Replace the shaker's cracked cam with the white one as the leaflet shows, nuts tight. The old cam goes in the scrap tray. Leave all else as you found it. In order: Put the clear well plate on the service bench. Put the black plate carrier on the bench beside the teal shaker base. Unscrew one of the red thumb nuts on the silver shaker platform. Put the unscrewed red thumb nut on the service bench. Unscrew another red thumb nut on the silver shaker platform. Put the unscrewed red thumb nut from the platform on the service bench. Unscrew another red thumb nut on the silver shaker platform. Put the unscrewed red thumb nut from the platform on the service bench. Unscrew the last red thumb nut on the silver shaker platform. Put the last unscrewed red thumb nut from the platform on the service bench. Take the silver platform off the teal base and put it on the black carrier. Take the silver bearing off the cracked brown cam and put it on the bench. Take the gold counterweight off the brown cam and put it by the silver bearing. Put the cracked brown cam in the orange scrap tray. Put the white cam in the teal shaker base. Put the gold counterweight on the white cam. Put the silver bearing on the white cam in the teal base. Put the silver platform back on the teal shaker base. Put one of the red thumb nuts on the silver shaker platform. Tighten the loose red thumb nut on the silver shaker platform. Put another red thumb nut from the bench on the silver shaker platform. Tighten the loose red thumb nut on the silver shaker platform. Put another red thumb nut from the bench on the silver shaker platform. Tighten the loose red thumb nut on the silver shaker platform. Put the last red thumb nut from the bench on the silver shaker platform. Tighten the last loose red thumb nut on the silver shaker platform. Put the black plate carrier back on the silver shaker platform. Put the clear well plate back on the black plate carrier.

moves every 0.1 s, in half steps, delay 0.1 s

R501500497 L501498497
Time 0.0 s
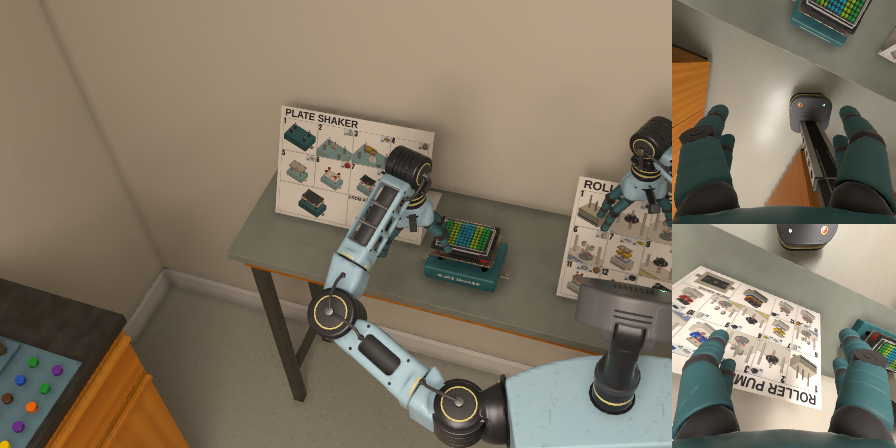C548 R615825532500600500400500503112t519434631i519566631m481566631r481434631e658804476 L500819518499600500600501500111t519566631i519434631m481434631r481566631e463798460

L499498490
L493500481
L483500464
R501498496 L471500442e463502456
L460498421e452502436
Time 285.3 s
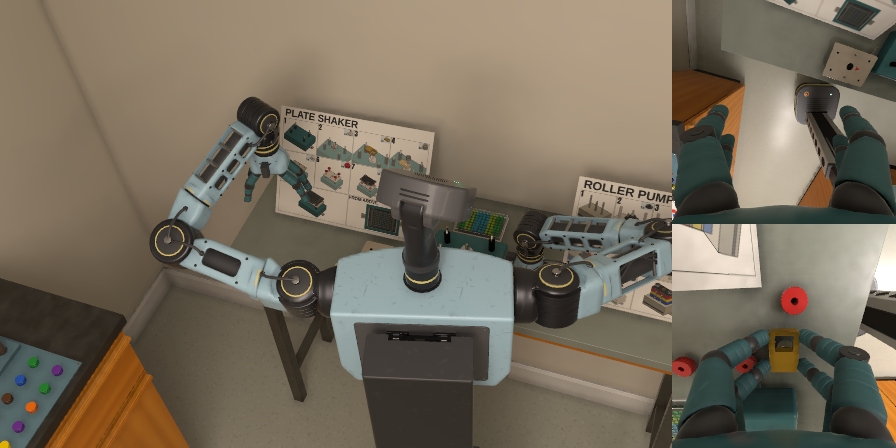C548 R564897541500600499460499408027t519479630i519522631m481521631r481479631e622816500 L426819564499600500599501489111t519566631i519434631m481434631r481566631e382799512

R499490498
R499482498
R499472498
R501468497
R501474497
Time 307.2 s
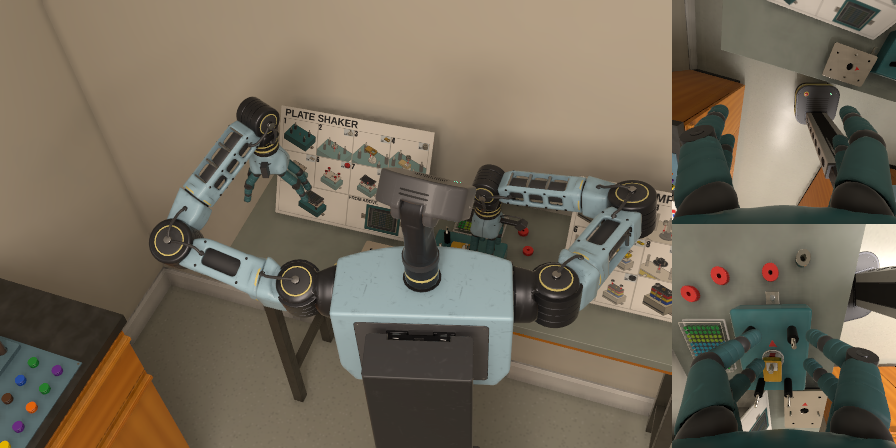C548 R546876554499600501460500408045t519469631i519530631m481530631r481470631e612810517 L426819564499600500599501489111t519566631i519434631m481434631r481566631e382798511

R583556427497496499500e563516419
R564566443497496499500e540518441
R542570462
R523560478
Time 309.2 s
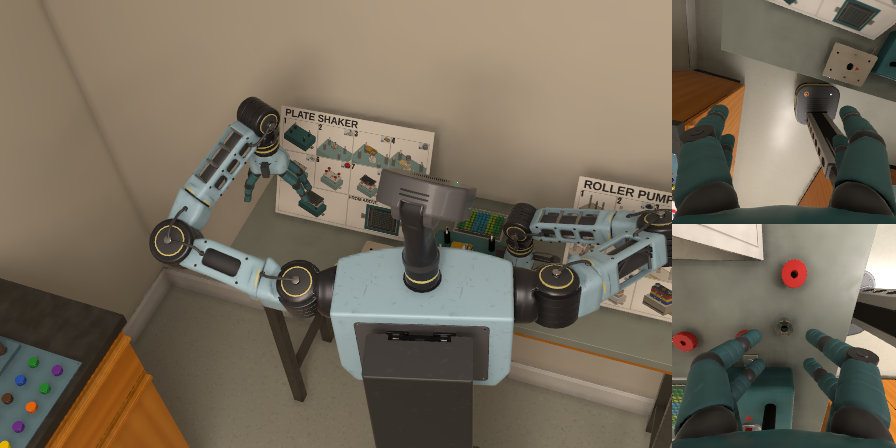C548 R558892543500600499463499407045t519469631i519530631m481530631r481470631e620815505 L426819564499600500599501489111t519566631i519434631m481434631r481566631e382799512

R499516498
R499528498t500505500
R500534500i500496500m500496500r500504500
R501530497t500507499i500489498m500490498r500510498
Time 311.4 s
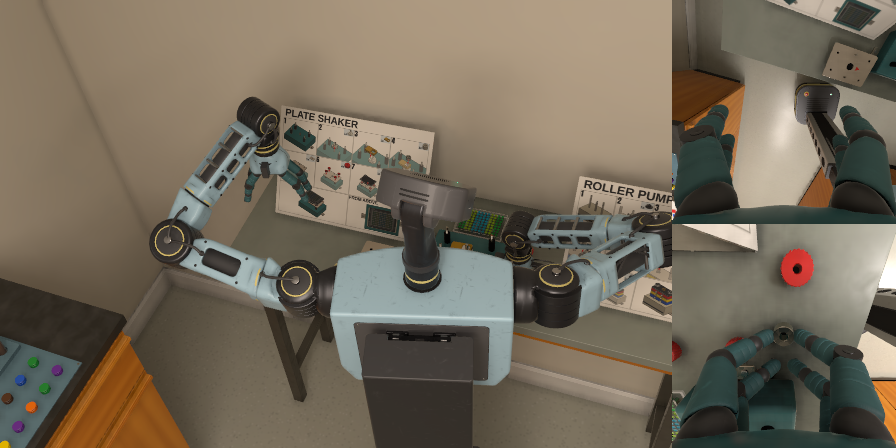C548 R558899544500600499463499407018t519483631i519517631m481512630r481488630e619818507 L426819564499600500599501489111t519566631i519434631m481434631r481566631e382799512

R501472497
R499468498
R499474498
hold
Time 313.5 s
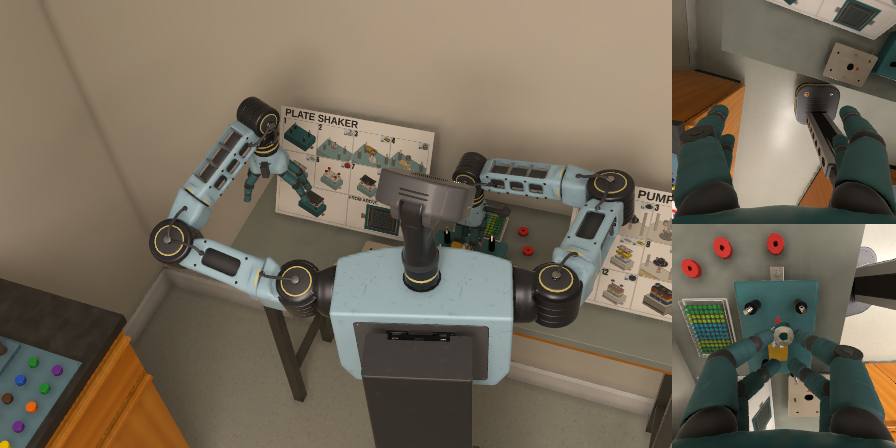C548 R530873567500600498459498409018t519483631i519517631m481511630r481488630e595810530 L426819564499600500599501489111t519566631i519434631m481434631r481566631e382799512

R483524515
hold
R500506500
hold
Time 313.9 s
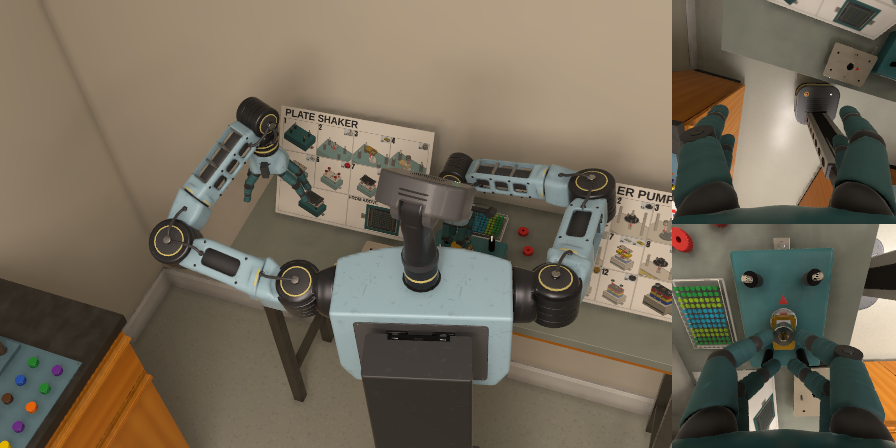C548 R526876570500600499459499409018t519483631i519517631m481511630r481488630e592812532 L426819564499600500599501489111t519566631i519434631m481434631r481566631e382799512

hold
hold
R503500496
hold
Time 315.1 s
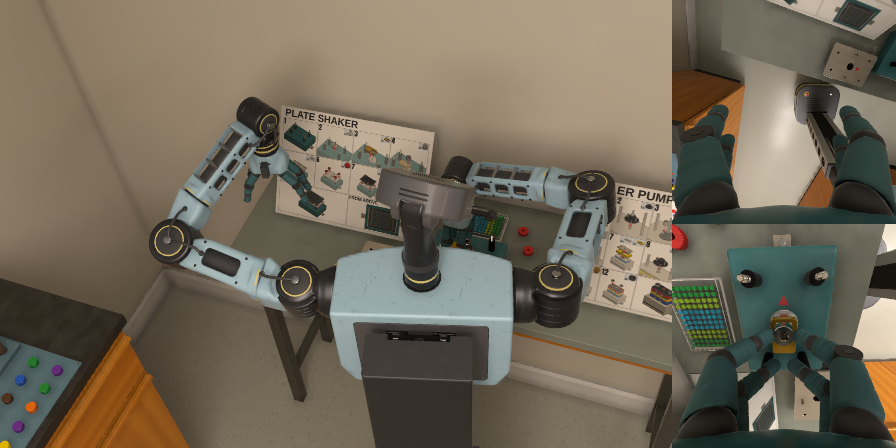C548 R526879570500600499459499409018t519483631i519517631m481511630r481488630e592813532 L426819564499600500599501489111t519566631i519434631m481434631r481566631e382799512

hold
hold
R503500496
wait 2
R503494496
R503490496
R503486496
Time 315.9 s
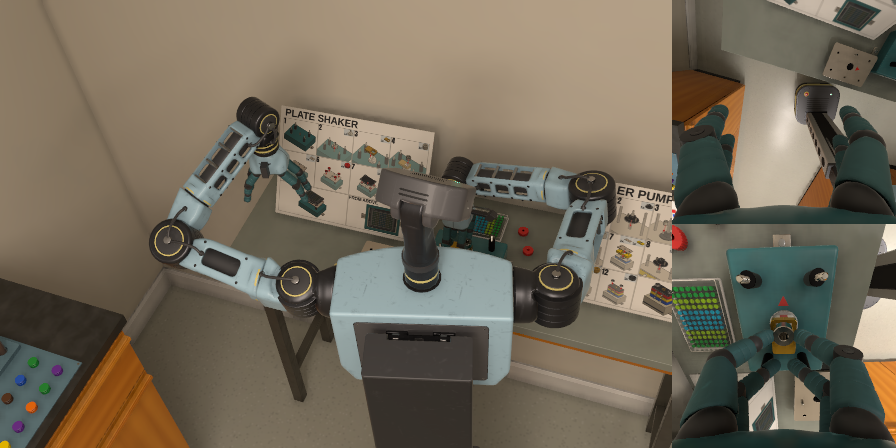C548 R527879570500600500459500409018t519483631i519517631m481511630r481488630e592812531 L426819564499600500599501489111t519566631i519434631m481434631r481566631e382799512

R501486497
hold
R501494497
hold
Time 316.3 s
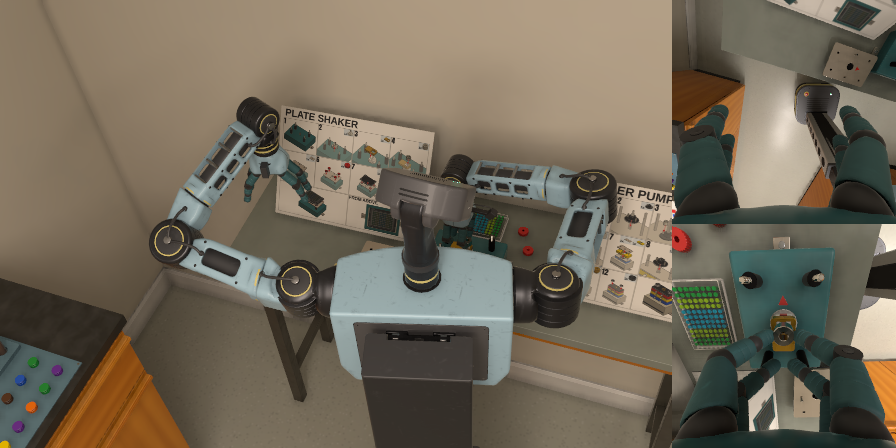C548 R527877570500600500459500409018t519483631i519517631m481511630r481488630e592812531 L426819564499600500599501489111t519566631i519434631m481434631r481566631e382799512

hold
R501500497499500498500
R500502500497500495500
R500504500497500490500
R500504500497500490500
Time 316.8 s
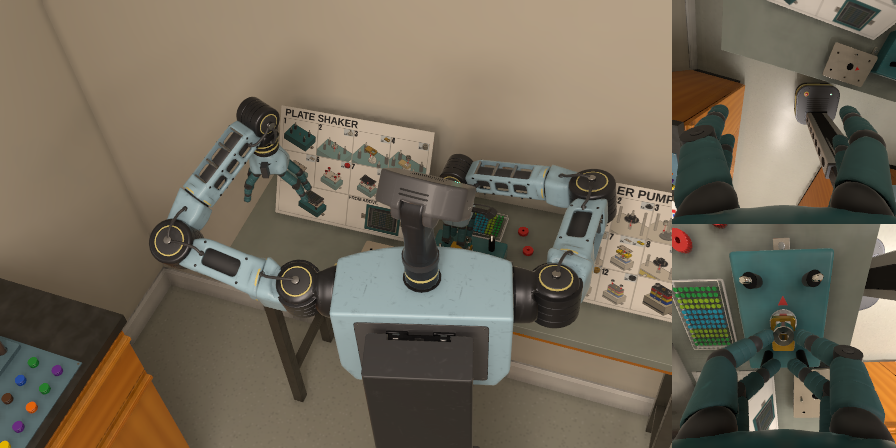C548 R526877570502600499459499409018t519483631i519517631m481511630r481488630e590812532 L426819564499600500599501489111t519566631i519434631m481434631r481566631e382799512

R499504498498500492500
hold
hold
hold
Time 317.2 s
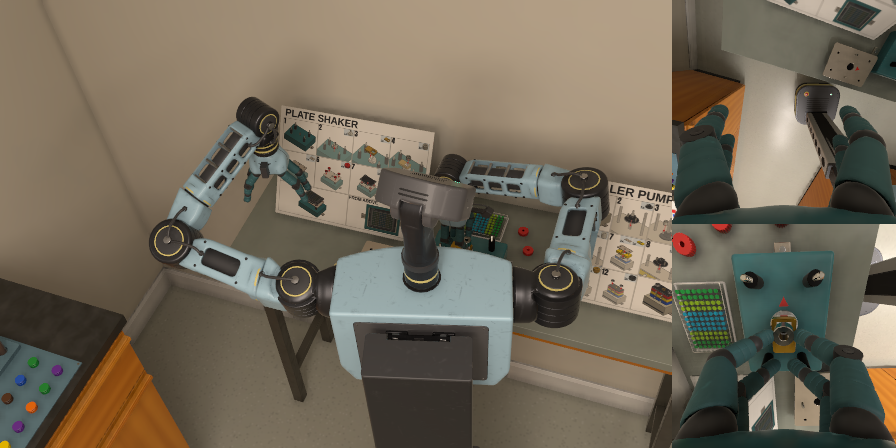C548 R526878570506600497459500409018t519483631i519517631m481511630r481488630e588812533 L426819564499600500599501489111t519566631i519434631m481434631r481566631e382799512

hold
R503500496
R503504496
R504506498
R502508499
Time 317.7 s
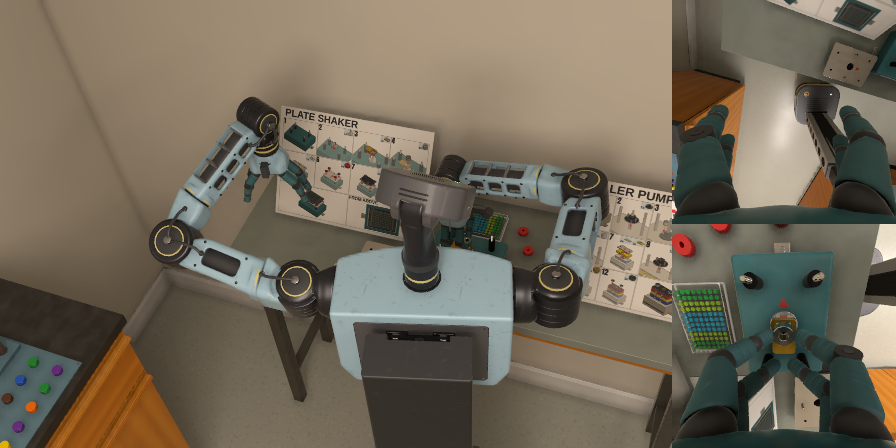C548 R526878570506600498459500409018t519483631i519517631m481511630r481488630e588812533 L426819564499600500599501489111t519566631i519434631m481434631r481566631e382799512

R501508497
R501508497
hold
R503502496
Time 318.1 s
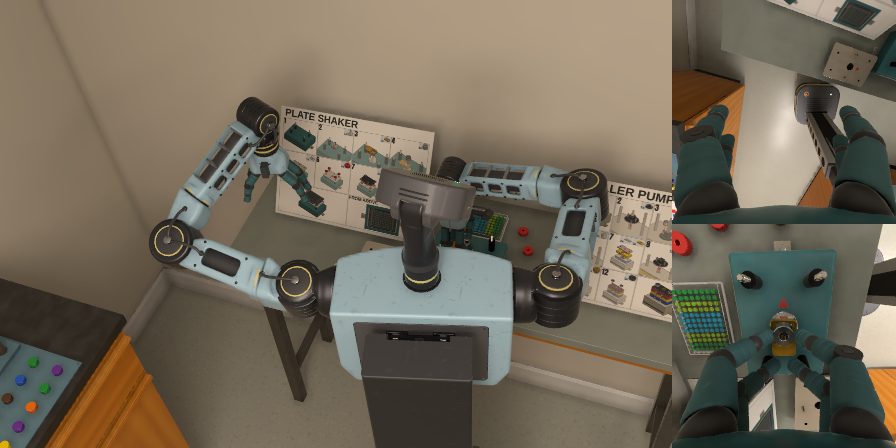C548 R526880570506600497459500409018t519483631i519517631m481511630r481488630e588812533 L426819564499600500599501489111t519566631i519434631m481434631r481566631e382799512

hold
hold
hold
R501502497
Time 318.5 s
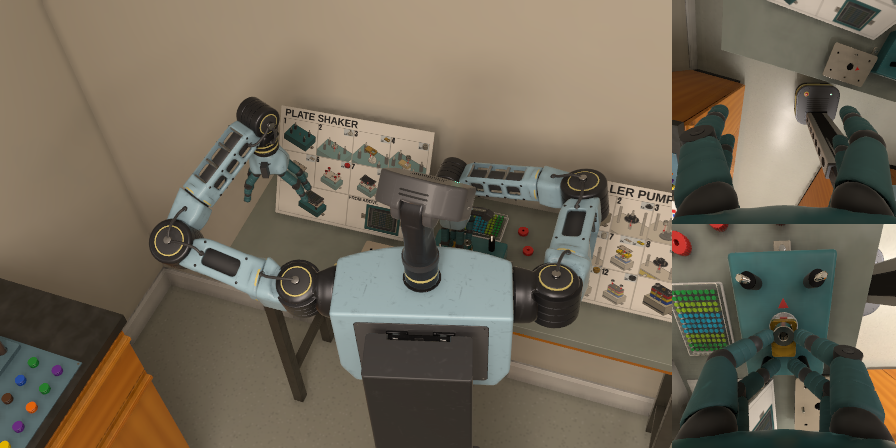C548 R526880570506600498459500409018t519483631i519517631m481511630r481488630e588813533 L426819564499600500599501489111t519566631i519434631m481434631r481566631e382799512

R501506497
R501510497
R502512499
R502512499
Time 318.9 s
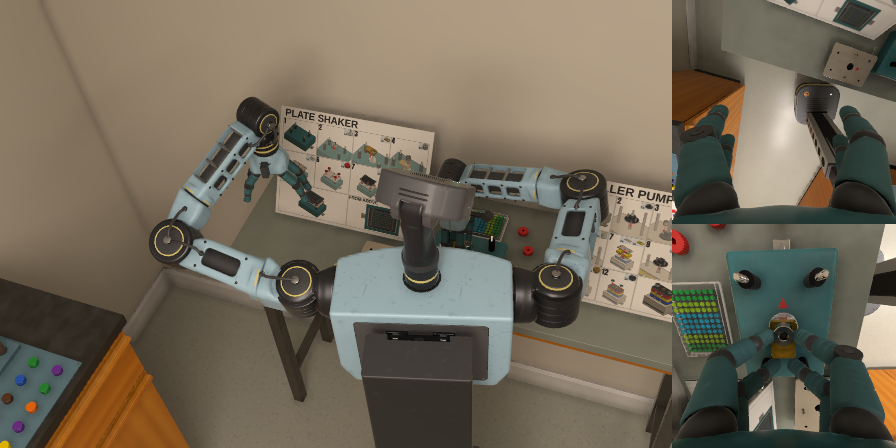C548 R526881570506600497459500409018t519483631i519517631m481511630r481488630e588813533 L426819564499600500599501489111t519566631i519434631m481434631r481566631e382799512

hold
hold
R503500496
hold
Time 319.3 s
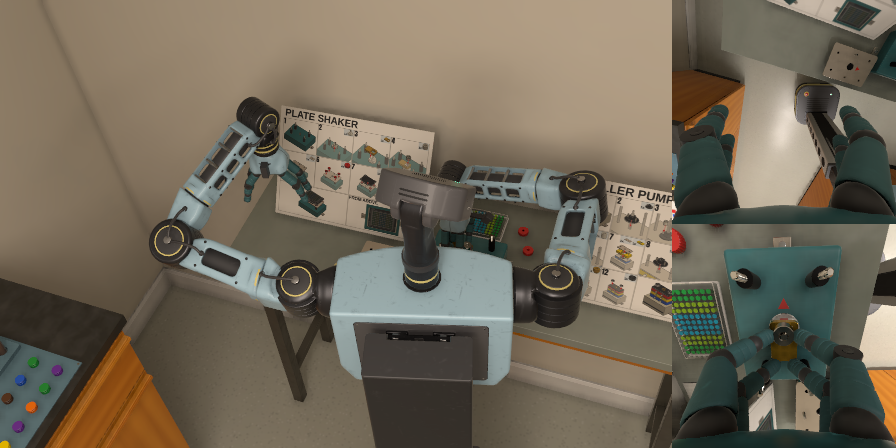C548 R526883570506600498459500409018t519483631i519517631m481511630r481488630e588814533 L426819564499600500599501489111t519566631i519434631m481434631r481566631e382799512

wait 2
Rt500502499i500497499
Rt500499500i500501500
R501500497t500498500i500502500m500502500r500498500
Rt500496500i500504500m500505500r500495500
Rt500492500i500508500m500511501r500489501
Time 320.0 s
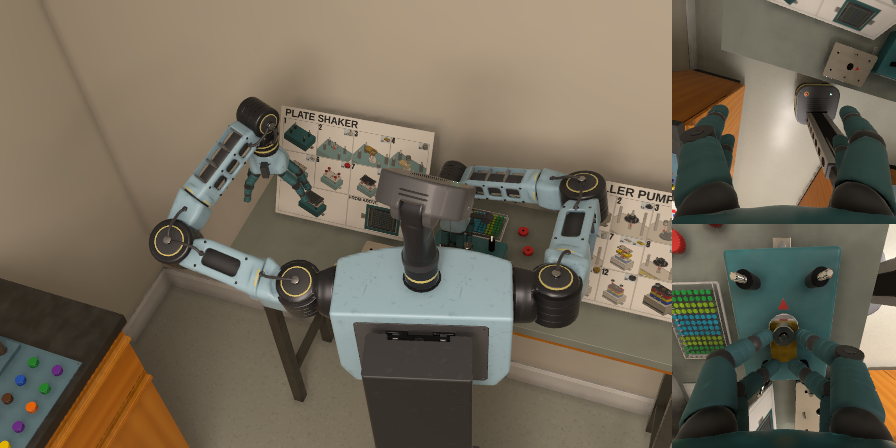C548 R526883570506600498459500409021t519481631i519518631m481512630r481488630e588814533 L426819564499600500599501489111t519566631i519434631m481434631r481566631e382799512

Rt500494500i500506500m500511501r500489501
hold
Rm500505501
hold
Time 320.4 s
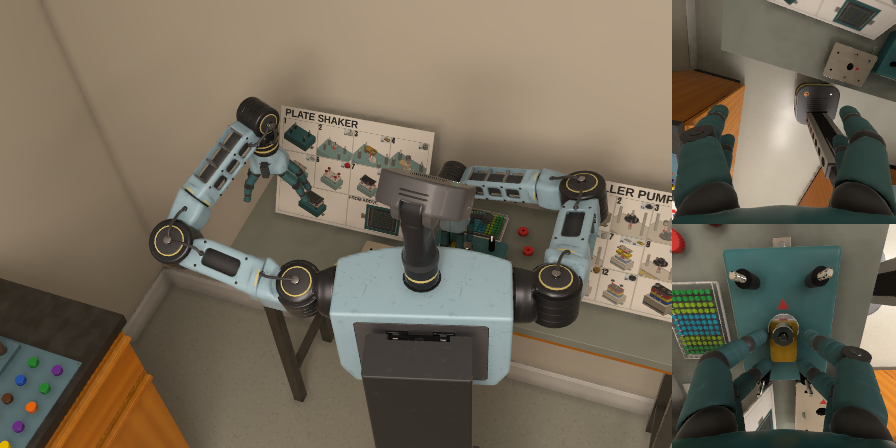C548 R526883570506600498459500409034t519475631i519525631m481523631r481477631e588814533 L426819564499600500599501489111t519566631i519434631m481434631r481566631e382799512

Rr500498500
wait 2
R502486499t500488500i500512500m500512500r500488501
R502470499t500477500i500524500m500524500r500476501
R495448498t500467500i500534500m500534500r500466500
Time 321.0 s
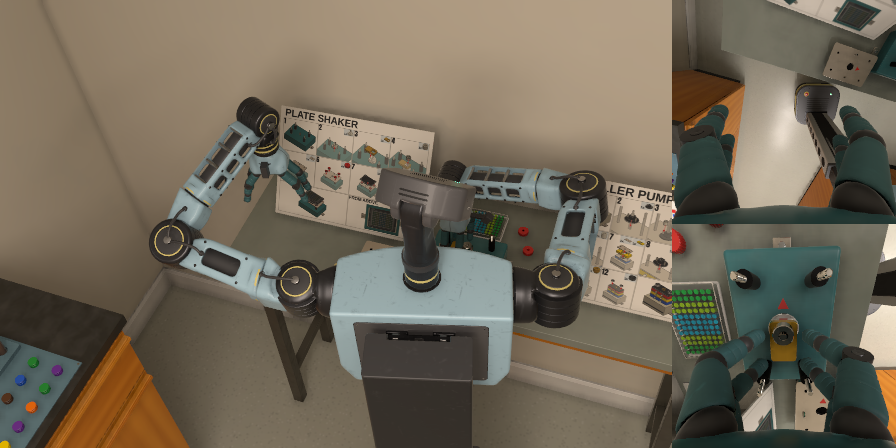C548 R526881570506600498459500409054t519464631i519534632m481534632r481466632e588813533 L426819564499600500599501489111t519566631i519434631m481434631r481566631e382799512

R485434496t500472500i500532499m500533499r500468499
R461444497t500481499m500522499
R434464496501500502500t500491499r500489499e450480520
R407494496500500504500
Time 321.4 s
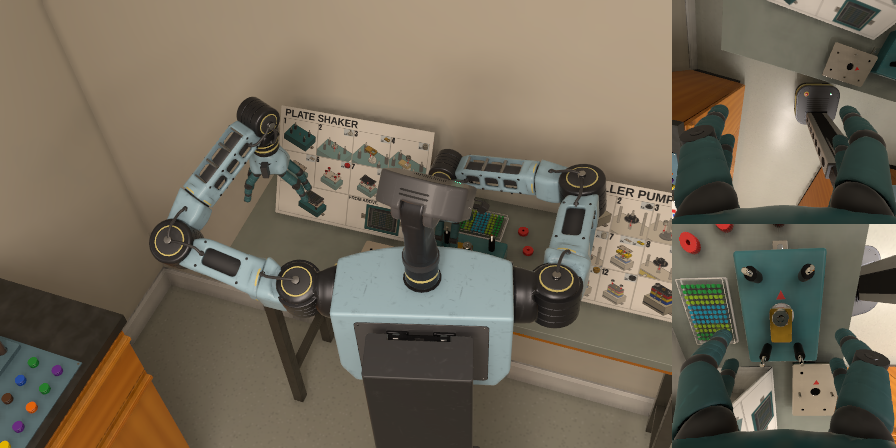C548 R522872570506600498459500409111t519436631i519563631m481564631r481436631e587810534 L426819564499600500599501489111t519566631i519434631m481434631r481566631e382799512

R390512497501498506500
R378524496
R376530495503498507500
R379534494
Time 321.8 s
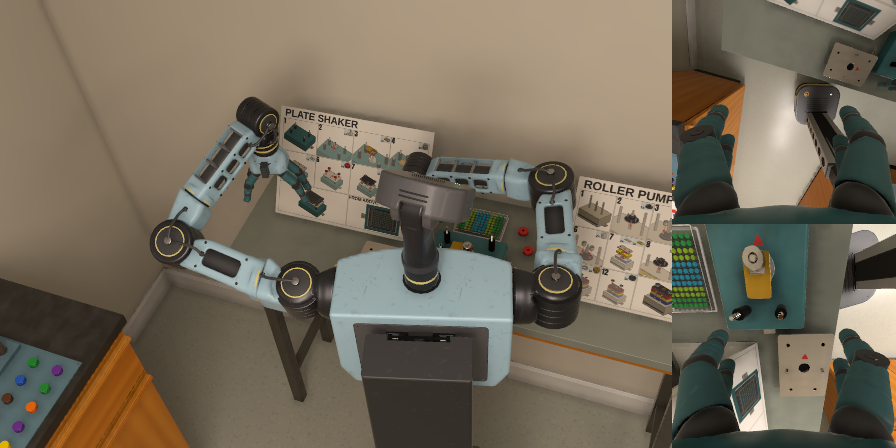C548 R501875570503600498459499409112t519434631i519566631m481566631r481434631e568811538 L426819564499600500599501489111t519566631i519434631m481434631r481566631e382800512

R388540494503500507500
R412546496503500507500
R436550495
R465544497
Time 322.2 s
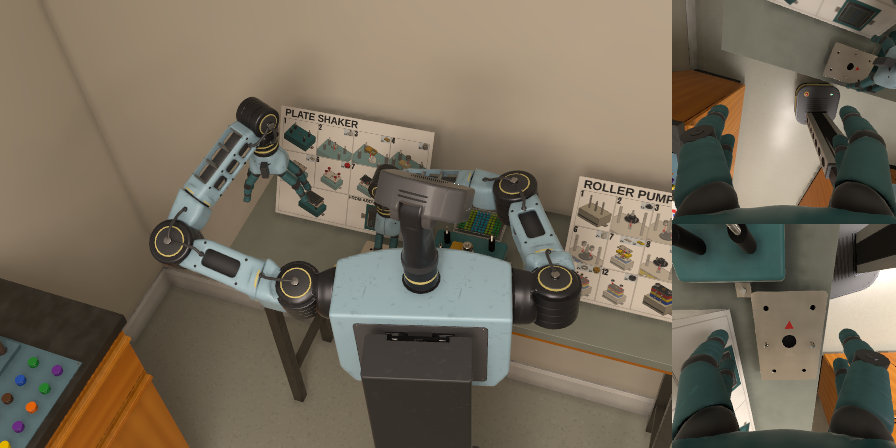C548 R484882569501600498460499409112t519434631i519566631m481566631r481434631e553816538 L425819564499600500599501489111t519566631i519434631m481434631r481566631e382799512

R485534496
R496520497
hold
hold
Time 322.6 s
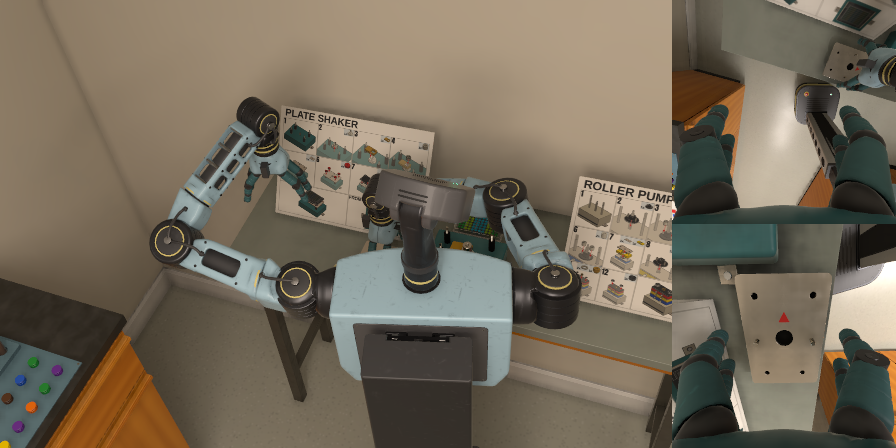C548 R482887569500600499460499409112t519434631i519566631m481566631r481434631e550819537 L426819564499600500599501489111t519566631i519434631m481434631r481566631e382799512

hold
R503508496
R503518496
R503530496500498500500
R503536496
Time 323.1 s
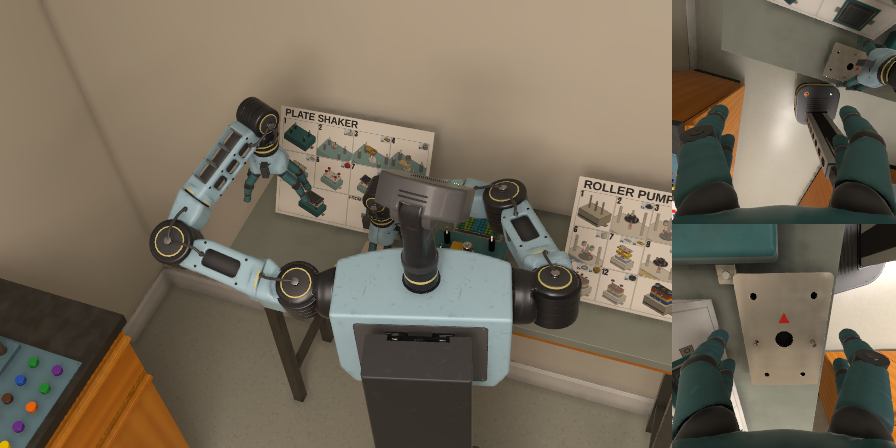C548 R482889569500600499460499409112t519434631i519566631m481566631r481434631e550820537 L426819564499600500599501489111t519566631i519434631m481434631r481566631e382799512

R501532497
R501522497
hold
hold
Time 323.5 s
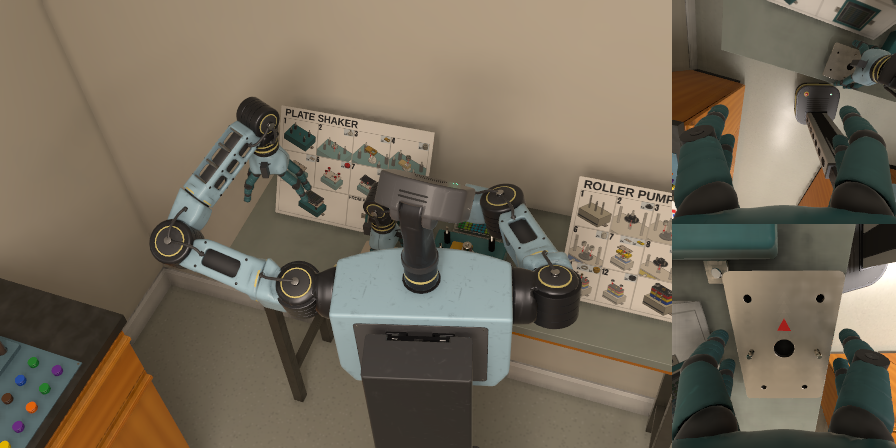C548 R482894569500600499460499408112t519434631i519566631m481566631r481434631e549822536 L426819564499600500599501489111t519566631i519434631m481434631r481566631e382799512

hold
hold
Rt500512500i500488500m500488500r500512500
Rt500513500
Rt500512500i500488500m500489500r500511500
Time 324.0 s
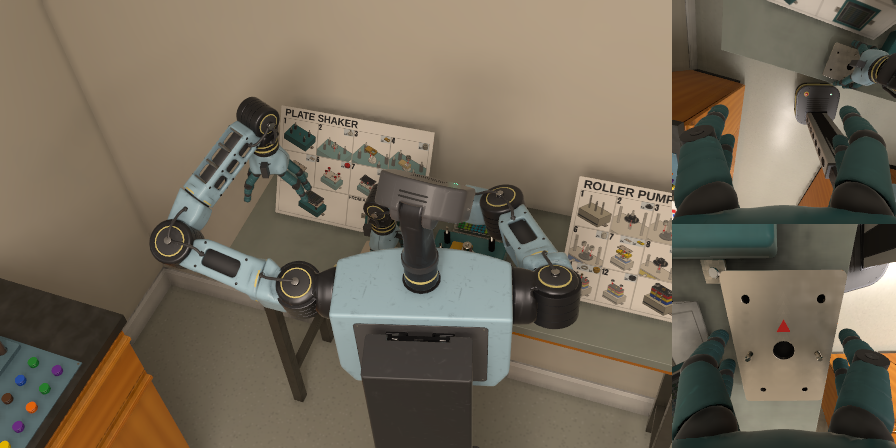C548 R482894569500600499460499408104t519440631i519560631m481561632r481439632e549822536 L426819564499600500599501489111t519566631i519434631m481434631r481566631e382799512

Rt500503501i500495501m500497501r500503501
Rt500511503i500480504m500481504r500517504
Rt500521503i500465503m500467503r500532503
Rt500525502i500461501m500462501r500537501
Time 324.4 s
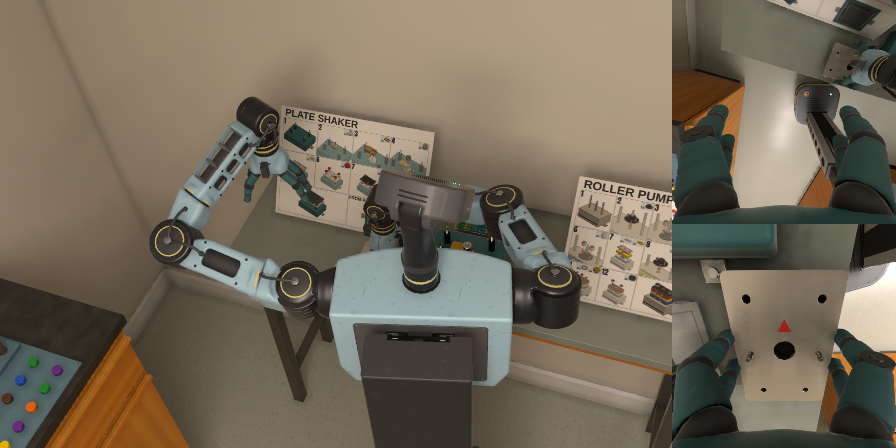C548 R482894569500600499460499408098t519443631i519557631m481557632r481443632e549822536 L426819564499600500599501489111t519566631i519434631m481434631r481566631e382799512

Rm500463501
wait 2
R502490499
R501480497
R501470497
R503466496
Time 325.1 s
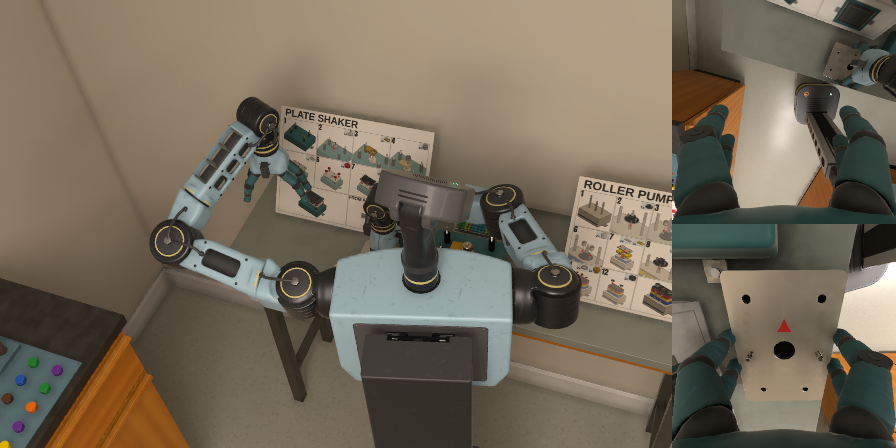C548 R482893569500600499460499408098t519443631i519557631m481557632r481443632e549822536 L426819564499600500599501489111t519566631i519434631m481434631r481566631e382799512

R503472496
hold
R501492497
hold
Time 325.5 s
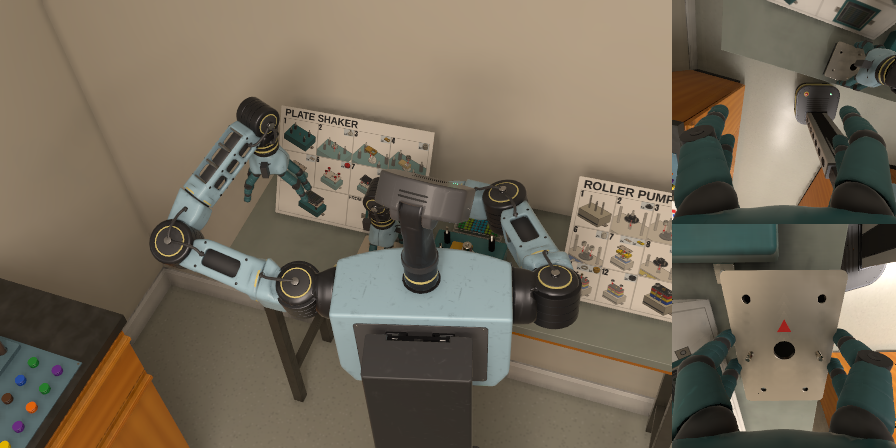C548 R482889569500600499460499408098t519443631i519557631m481557632r481443632e550820537 L426819564499600500599501489111t519566631i519434631m481434631r481566631e382799512

hold
hold
R503484496
R503466496
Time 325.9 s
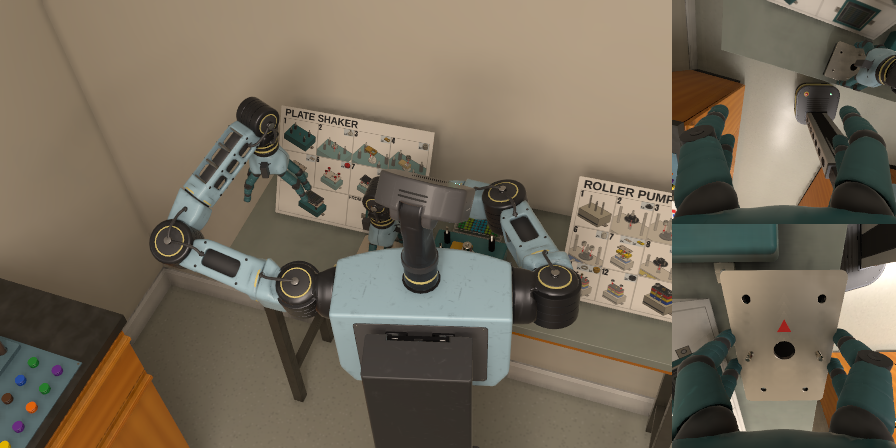C548 R482889569500600499460499408098t519443631i519557631m481557632r481443632e550820537 L426819564499600500599501489111t519566631i519434631m481434631r481566631e382799512

R510440497
R521424499
R549426496
R578440496
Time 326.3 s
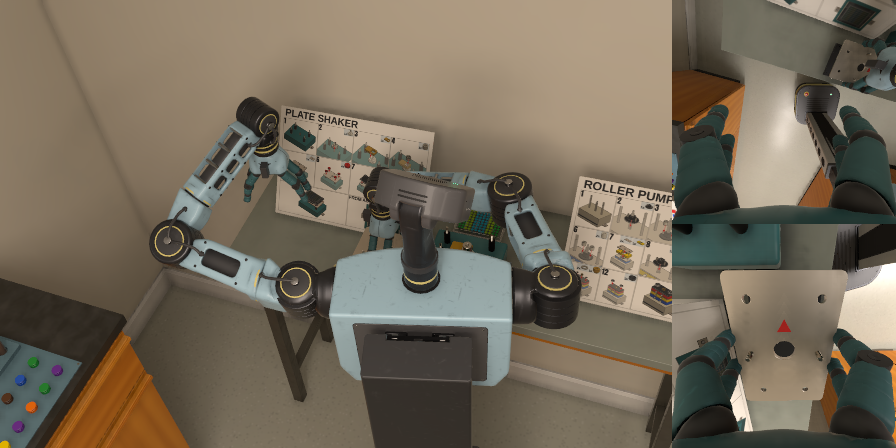C548 R485878569500600500460500408098t519443631i519557631m481557632r481443632e555814538 L426819564499600500599501489111t519566631i519434631m481434631r481566631e382799512

R604460495
R624474496
R633484496
R636488497
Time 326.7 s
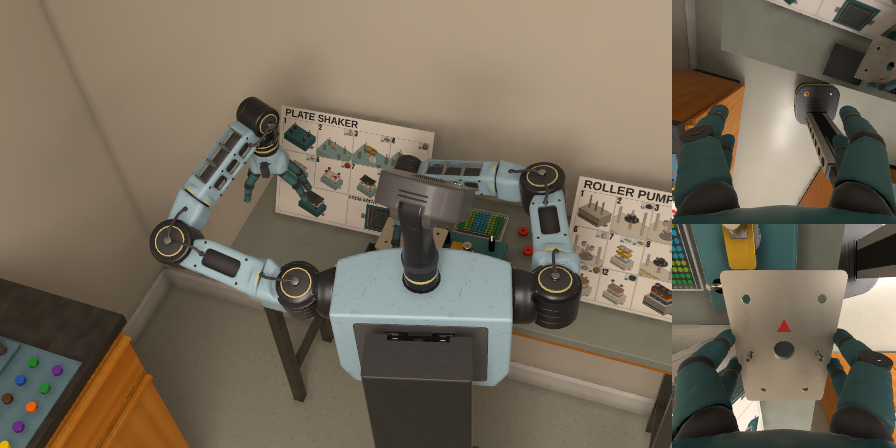C548 R501873569499600500460500408098t519443631i519557631m481557632r481443632e569811538 L426819564499600500599501489111t519566631i519434631m481434631r481566631e382799512

R633490496
R624492496
R604504495499498498500
R580514495
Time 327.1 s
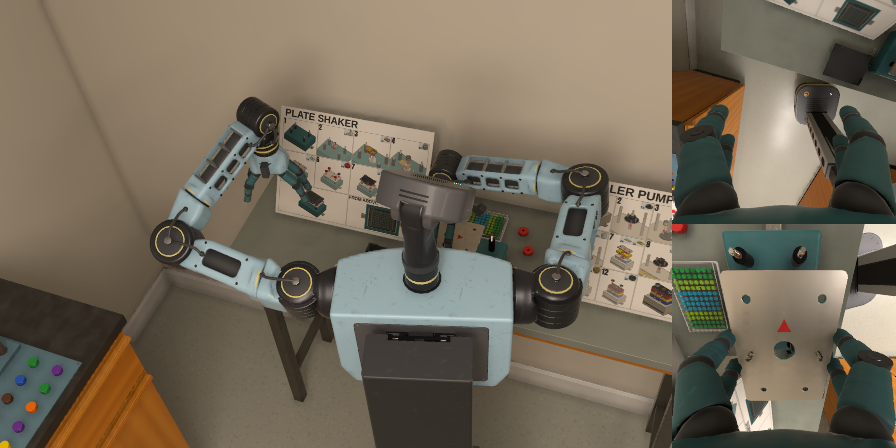C548 R522871569499600500460500408098t519443631i519557631m481557632r481443632e588809533 L426819564499600500599501489111t519566631i519434631m481434631r481566631e382800512

R549520496
R525518497
R508512498
hold
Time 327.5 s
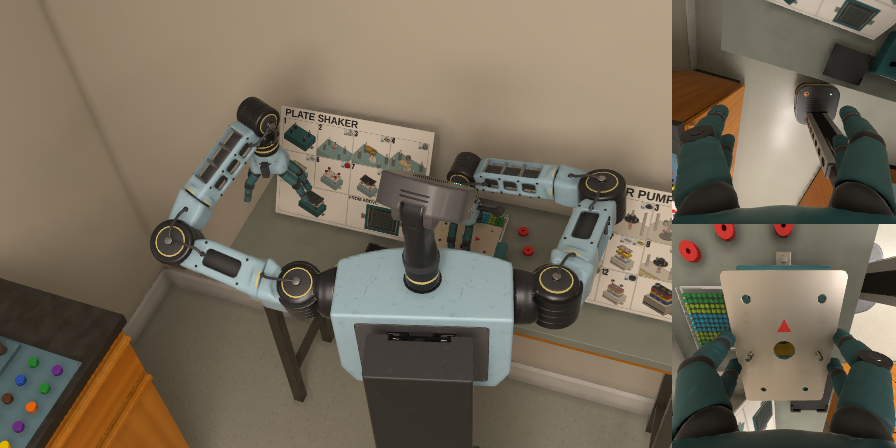C548 R530875568500600499461499408098t519443631i519557631m481557632r481443632e596810529 L426819564499600500599501489111t519566631i519434631m481434631r481566631e382800512

R502500499
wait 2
R503498496
R503500496
R503502496
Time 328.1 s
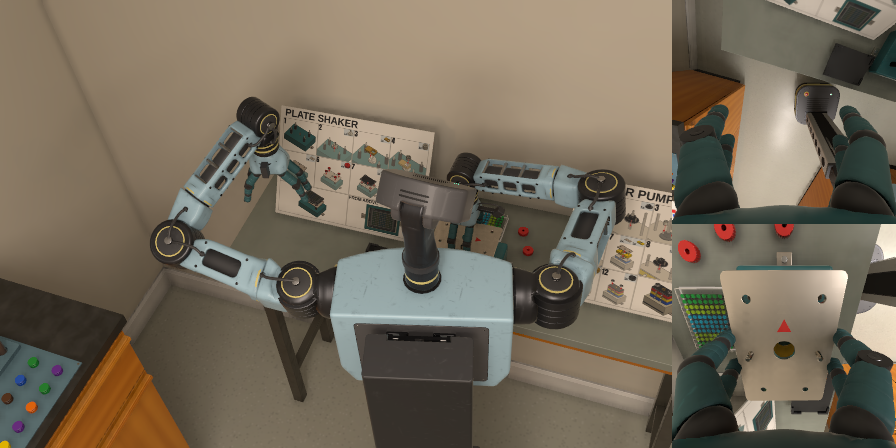C548 R530875568500600499461499408098t519443631i519557631m481557632r481443632e596811530 L426819564499600500599501489111t519566631i519434631m481434631r481566631e382800512

R504506498500502500500
R504506498
R504508498
R503506496
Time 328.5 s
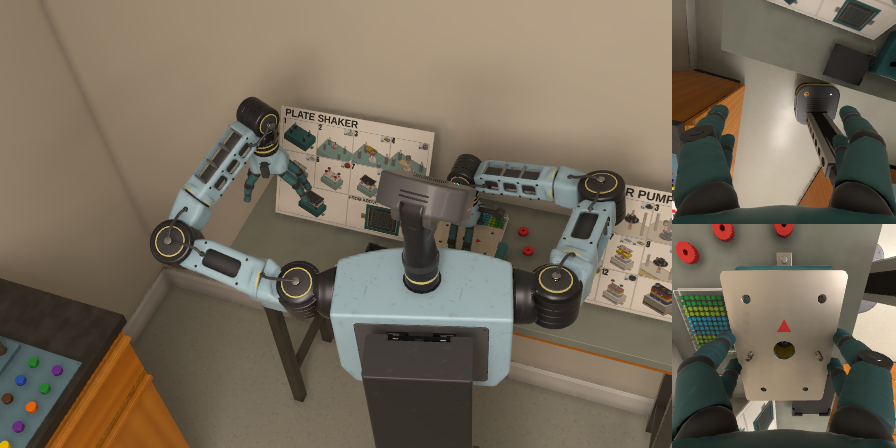C548 R531876569500600499460499408098t519443631i519557631m481557632r481443632e596811529 L426819564499600500599501489111t519566631i519434631m481434631r481566631e382800512

hold
R503502496
hold
hold
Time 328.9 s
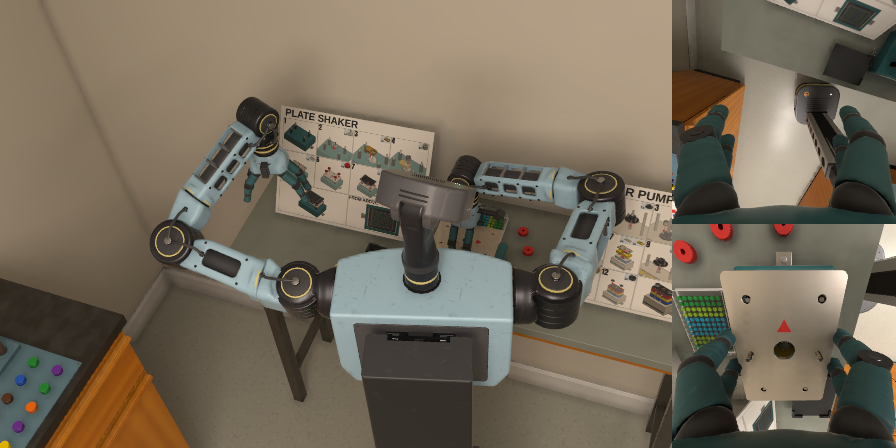C548 R531877568500600499461499408098t519443631i519557631m481557632r481443632e596812529 L426819564499600500599501489111t519566631i519434631m481434631r481566631e382800512

hold
R501502497
R501508497
R501516497
R501520497
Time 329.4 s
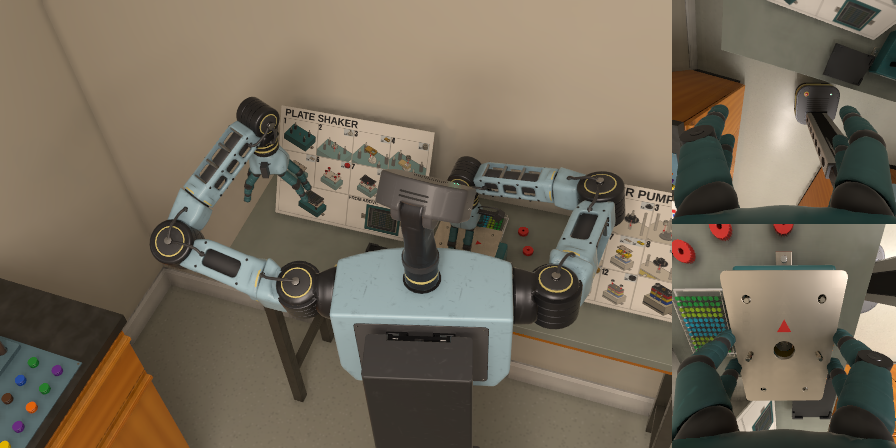C548 R531878568500600499460499408098t519443631i519557631m481557632r481443632e596812530 L426819564499600500599501489111t519566631i519434631m481434631r481566631e382800512

R502518499
R502512499
hold
hold
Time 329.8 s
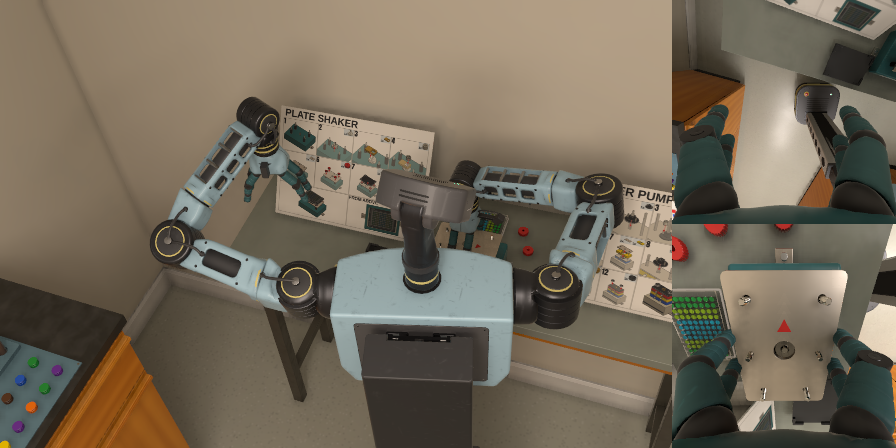C548 R531881568500600499461499408098t519443631i519557631m481557632r481443632e595814530 L426819564499600500599501489111t519566631i519434631m481434631r481566631e382800512

hold
R503500496t500518502i500471502m500472502r500527502
Rt500506501i500490502m500491502r500509502
Rt500499500i500501500m500501500r500499500
Rt500497500i500503500m500503500r500497500
Rt500495500i500505500m500505500r500495500
Rt500492500i500507500m500506500r500494500
Ri500505500r500495500
